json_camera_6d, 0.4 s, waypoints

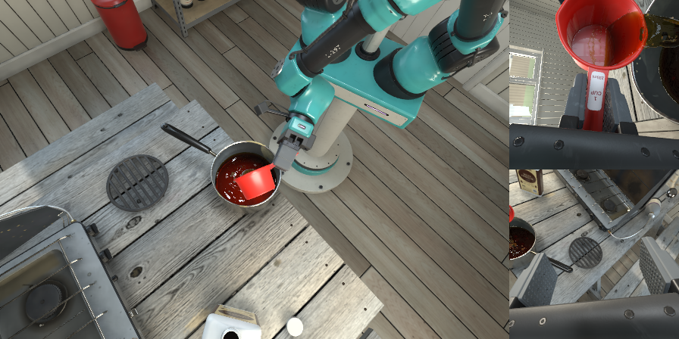R -219 -334 431, -21 98 7, -87 -15 -46, 94. L 64 -14 606, -41 91 -9, -10 6 99, 19. Camera 755, 4 -36 -93
{"right": {"position": [-0.219, -0.334, 0.431], "rotation": [0.439, 0.152, -0.885, -0.875, -0.153, -0.460], "gripper": 0.094}, "left": {"position": [0.064, -0.014, 0.606], "rotation": [-0.906, -0.419, -0.067, -0.101, 0.058, 0.993], "gripper": 0.019}}

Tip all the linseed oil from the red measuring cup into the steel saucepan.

{"right": {"position": [-0.219, -0.334, 0.431], "rotation": [0.439, 0.151, -0.885, -0.875, -0.153, -0.460], "gripper": 0.094}, "left": {"position": [0.058, -0.023, 0.610], "rotation": [-0.912, -0.391, 0.123, 0.006, 0.287, 0.958], "gripper": 0.000}}
